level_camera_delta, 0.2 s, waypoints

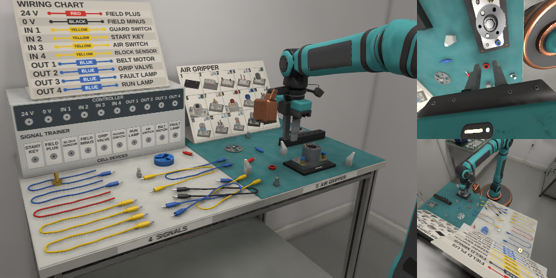R 263 375 1046, 1 100 1, 50 0 -87, 26. Base. Camera 485, 1 35 94, 100 -2 0

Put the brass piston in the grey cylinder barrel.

R418502484500500501500 B500500500
